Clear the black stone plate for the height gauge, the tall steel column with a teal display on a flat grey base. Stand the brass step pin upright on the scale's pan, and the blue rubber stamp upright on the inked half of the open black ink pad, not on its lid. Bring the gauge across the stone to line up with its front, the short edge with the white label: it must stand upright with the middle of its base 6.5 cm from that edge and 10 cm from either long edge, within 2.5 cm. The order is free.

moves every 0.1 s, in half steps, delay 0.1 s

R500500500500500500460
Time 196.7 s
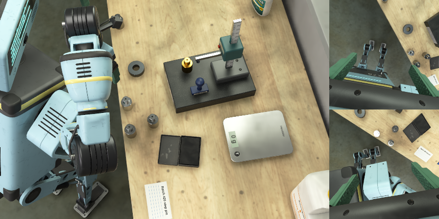C566 R447755395500600500580500441110e451739330 L421763461500600499581500441110e358744489

R508508502501500498460
R519518507504502497460
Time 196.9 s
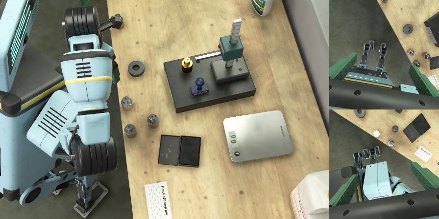C566 R447755396500600500580500441103e451739330 L421763461500600499581500441110e358744489

R537538512508504493462
R557558520513506489500
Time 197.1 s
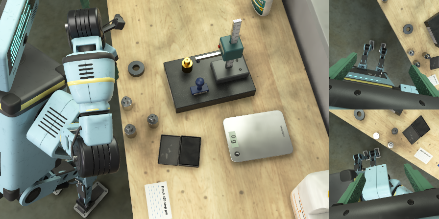C566 R450758397502600502580500440075e453740329 L421763461500600499581500442110e358744489

R569568524514508487500
R572572526514508485500
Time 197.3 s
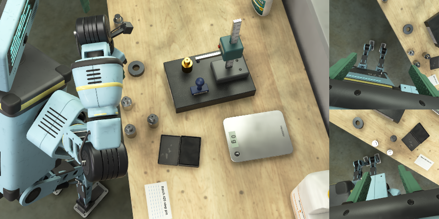C566 R457765399506600506578499438058e457744328 L421763461500600499581500442110e358744489

R574574527514508485500
R574572527516508486500e540552487
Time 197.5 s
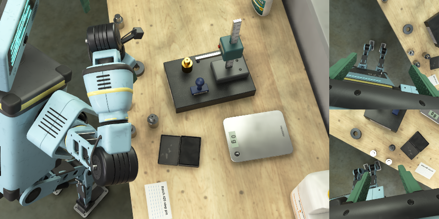C566 R465773402512599511576498435058e462749326 L421763462500600499581500442110e358744489

R574572527516508486500
R575574525515508483500
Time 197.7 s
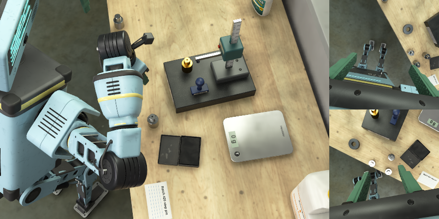C566 R473781405517597517574498433058e466755325 L421763462500600499581500442110e358744489

R577574526515508483500
R577572526516508486500
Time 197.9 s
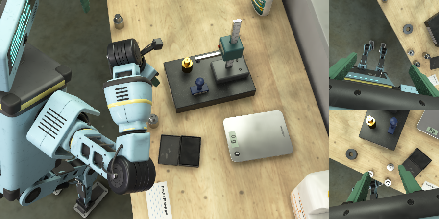C566 R481789408524595521572498430058e471761324 L421763461500600499581500442110e358744489

R575570525516510486500
R575572525515510483500
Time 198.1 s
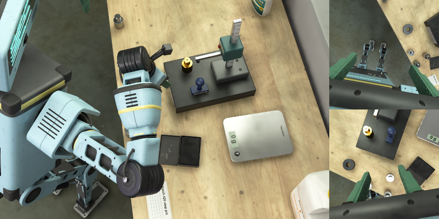C566 R489797411529592526570499428058e476770324 L421763462500600499581500442110e358744489

R570566522514508485500e537596510
R558554519511506488500e522572505
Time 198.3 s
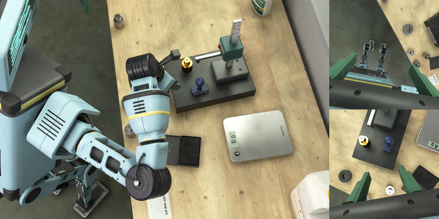C566 R497805413535589530567499426058e480780324 L421763461500600499581500442110e358744489

R550546517510506489500e501526494
R546544515510506489500
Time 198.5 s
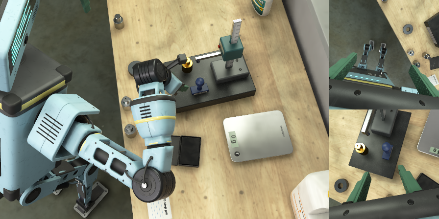C566 R503810416539586533566499425058e483788325 L421763462500600499581500442110e358744489

R549548514510506489500
R547546513509506491500
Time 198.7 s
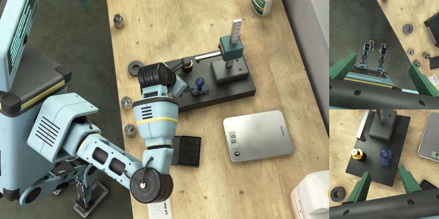C566 R508815418543583535564500423058e482788324 L421763461500600499581500442110e358744489

R536532509505504494500
R518518505505502496500
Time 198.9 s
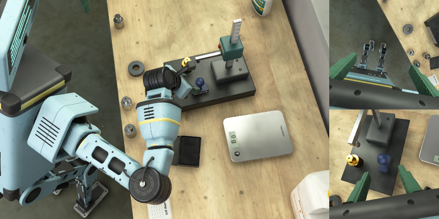C566 R512820419546581537563500422058e481787323 L421763462500600499581500442110e358744489

R506508501
hold
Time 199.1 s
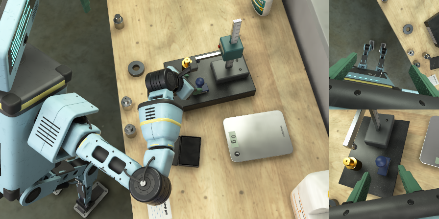C566 R514822420547580538562500422058e481787323 L421763462500600499581500442110e358744489

hold
hold
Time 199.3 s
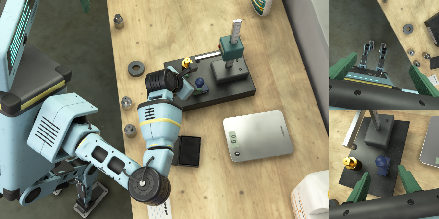C566 R514822420547580538562500422058e481786322 L421763461500600499581500442110e358744489

R504508509
R511518519
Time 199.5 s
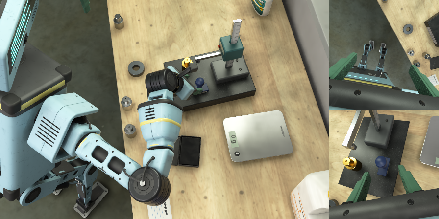C566 R514822420547580538562500422058e481786322 L421763461500600499581500442110e358744489

R519534525
R527544527500502500500
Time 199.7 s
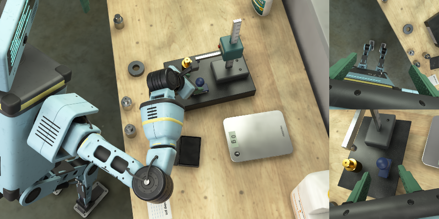C566 R515824422547580538562500422058e483789324 L421763461500600499581500442110e358744489

R525544522
R521536515500500500494
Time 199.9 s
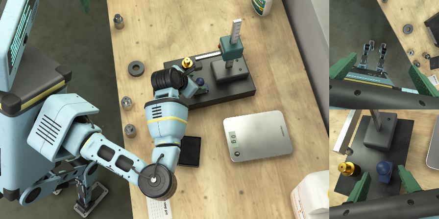C566 R518829425547580537562500421058e486795327 L421763462500600499581500442110e358744489

R514522512
R508514506500500500494
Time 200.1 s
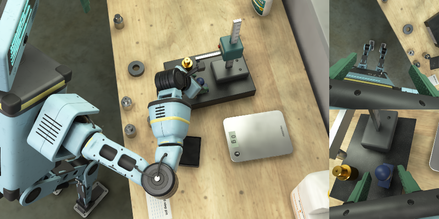C566 R520833426547580537562500421052e487799329 L421763461500600499581500442110e358744489

R504506502500500500493
R502502501
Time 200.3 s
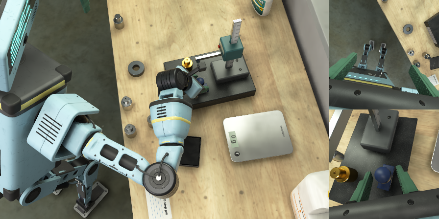C566 R521834427547580537562500421045e488800330 L421763462500600499581500442110e358744489

hold
R500500500500500500494
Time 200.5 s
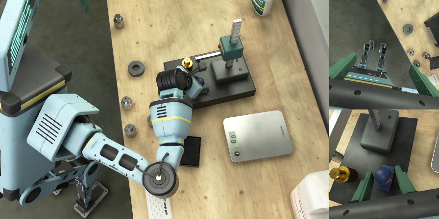C566 R521834427547580537562500421045e488800330 L421763461500600499581500442110e358744489

hold
R500500500500500500494
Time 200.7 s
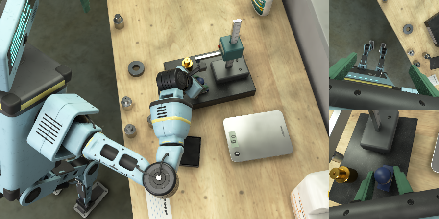C566 R521834427547580537562500421039e488801330 L421763462500600499581500442110e358744489

hold
R500500500500500500494
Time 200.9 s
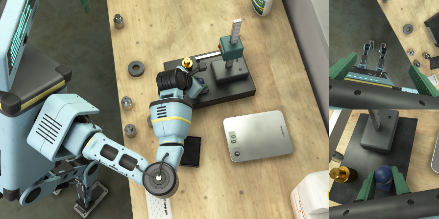C566 R521834427547580537562500421033e488801330 L421763462500600499581500442110e358744489

hold
R500500500500500500494
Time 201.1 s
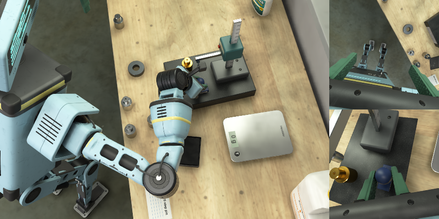C566 R521834427547580537562500421031e488801330 L421763462500600499581500442110e358744489

hold
R500500500500500500494
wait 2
R495490488
R490480475500502500500
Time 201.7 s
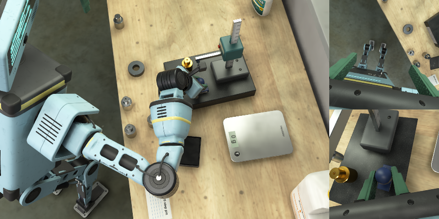C566 R521834427547580538562501422031e488801330 L421763462500600499581500442110e358744489

R491478464500512500500
R492482458500524500500
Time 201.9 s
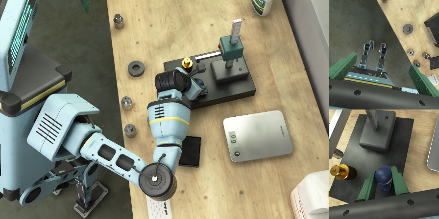C566 R520831424548580537560500420031e486795328 L421763461500600499581500442110e358744489

R494488459500532500500
R497492462500536500500
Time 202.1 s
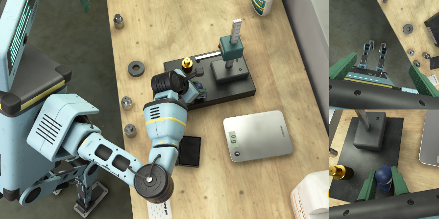C566 R519830419552580532552500414031e484790325 L421763461500600499581500442110e358744489

R498492465500538500500
R497492462497538501500
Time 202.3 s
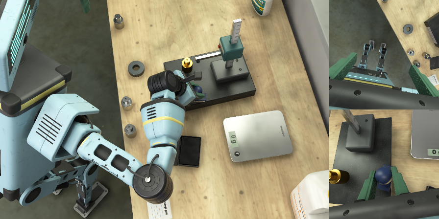C566 R519829415555580524539501408031e483789325 L421763462500600499581500442110e358744489

R494494463499536502500
R497496462500536500500
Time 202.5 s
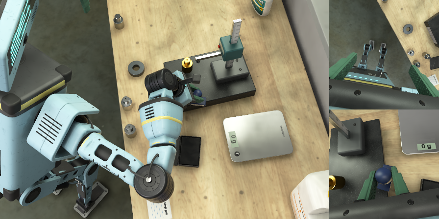C566 R518828411558580516526500403031e484790325 L421763461500600499581500442110e358744489

R497494462500538500500
R495496461500538500500
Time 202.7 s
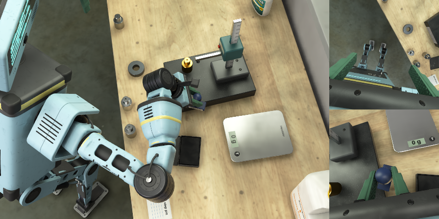C566 R518827407560580508512501401031e484790325 L421763461500600499581500442110e358744489

R495498461498538499500
R493500461498538499500
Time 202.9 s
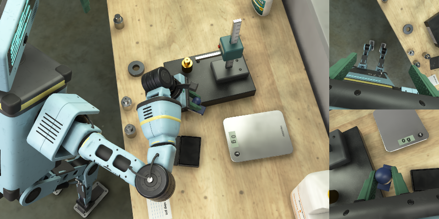C566 R518827403560580499498501400031e484791326 L421763462500600499581500442110e358744489

R494502463500536500500
R494506463500536500500
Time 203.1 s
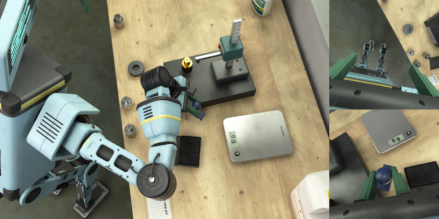C566 R517827398560580491484500401031e485793327 L421763462500600499581500442110e358744489

R494508463499538502500
R494510463499538502500
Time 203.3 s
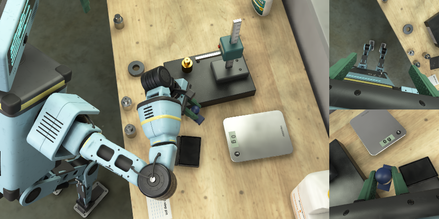C566 R516828395558580482470500404031e486794327 L421763461500600499581500442110e358744489

R494512463500536500500
R492514462500536500500e496480500
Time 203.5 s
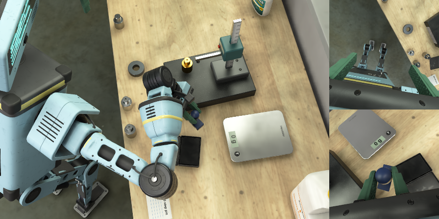C566 R516829391554580474457500410031e486795328 L421763462500600499581500442110e358744489

R491512464500538500500e495468497
R491512466500538500500e494462499
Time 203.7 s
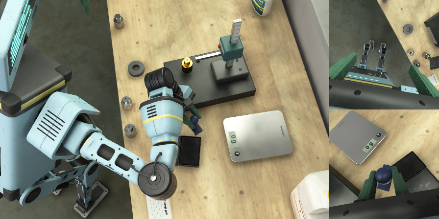C566 R515830386550580467445500416031e486793328 L421763462500600499581500442110e358744489

R492512467500536500500e491454500
R492514467500536500500e488446501
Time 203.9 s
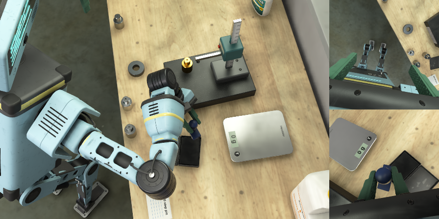C566 R514832383545580460434500425031e485789328 L421763462500600499581500442110e358744489

R491514466500538500500e487440504
R490514468499538502500e487442507
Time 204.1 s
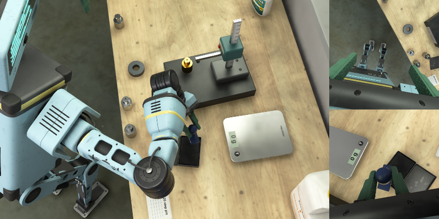C566 R513833379540580454424500435031e484784328 L421763461500600499581500442110e358744489

R491514469501536503500e486442511
R491516469500536500500e486444513
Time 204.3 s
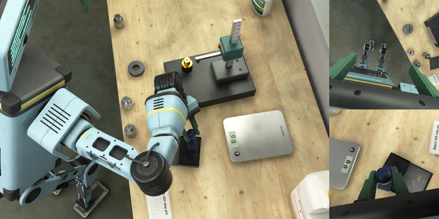C566 R512835376532580449416500446031e483777329 L421763461500600499581500442110e358744489

R490518470500532500500e486454513
R491522473500526500500e490466511
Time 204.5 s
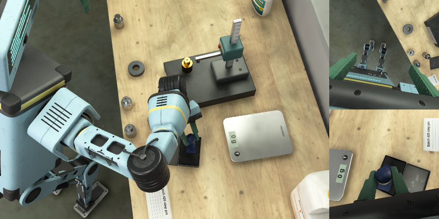C566 R511837372525580445409500458031e481771330 L421763461500600499581500441110e358744489

R495522479500516500500e494484504
R498518490e500498500
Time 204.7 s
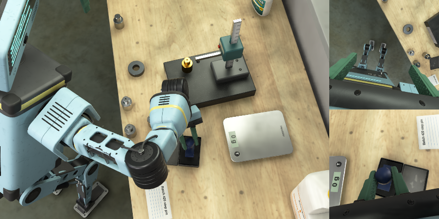C566 R510839369521579443406500466031e480767332 L421763462500600499581500442110e358744489

R499510497
hold
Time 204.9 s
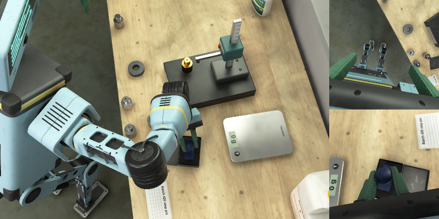C566 R510841369520580443406500467031e480767332 L421763461500600499581500442110e358744489

hold
R500502500
R500508500
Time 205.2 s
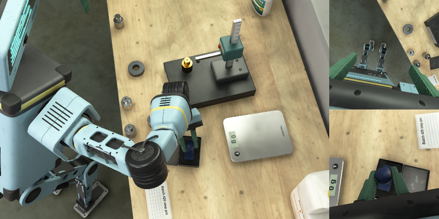C566 R510841369520580443406500467031e480767332 L421763461500600499581500442110e358744489

R500512500
R500512500
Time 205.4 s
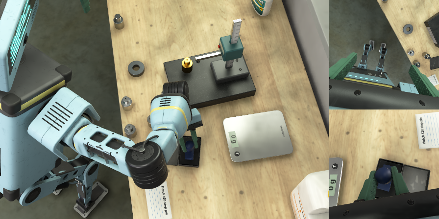C566 R510842369520580443406500467031e480768332 L421763461500600499581500442110e358744489

R500510500
R500500500
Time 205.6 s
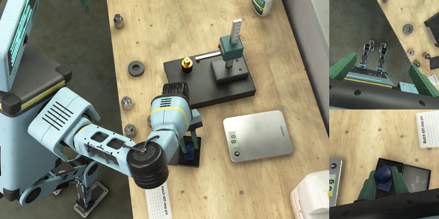C566 R510843369520579443406500467031e481768332 L421763462500600499581500442110e358744489

hold
hold
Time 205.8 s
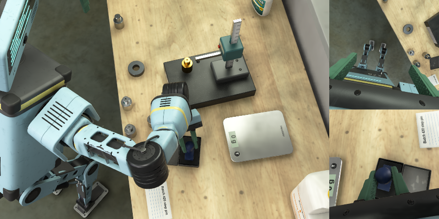C566 R510843369520579443406500467031e481768332 L421763462500600499581500442110e358744489

hold
hold
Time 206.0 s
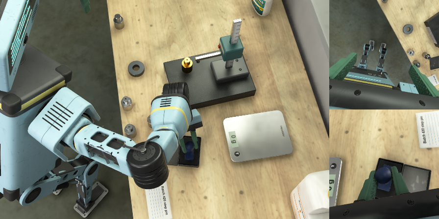C566 R510843369520579443406500467031e481768332 L421763462500600499581500442110e358744489

hold
R500500500500500500532
hold
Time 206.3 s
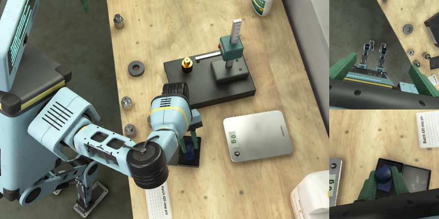C566 R510843369520580443406500467031e481768332 L421763462500600499581500442110e358744489

hold
hold
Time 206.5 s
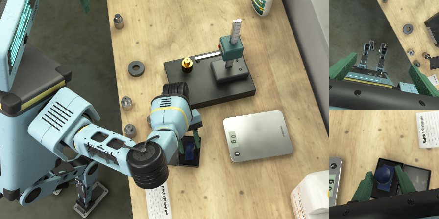C566 R510843369520579443406500467053e481768332 L421763462500600499581500442110e358744489

hold
hold
R499490511
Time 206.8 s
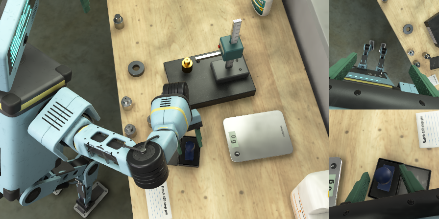C566 R510843369520579443406500467063e481768332 L421763461500600499581500442110e358744489

R494478524502500501500e500480518
R490470551504498502500e506466541
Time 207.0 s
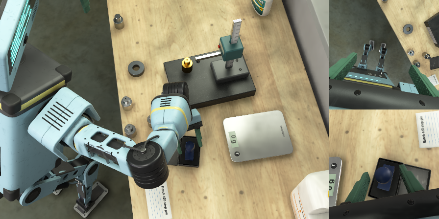C566 R510842369520580443406500467063e481768332 L421763461500600499581500442110e358744489

R485468578504496502500e515470557
R481472594505494503500e520476566
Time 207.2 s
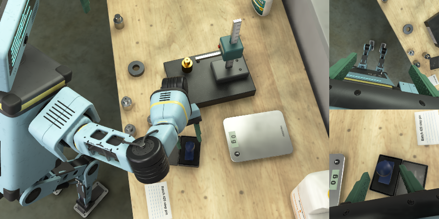C566 R509839374520580444406500466063e481764336 L421763461500600499581500442110e358744489

R479476597507492504500e514472573
R477474601509492505500e507464578
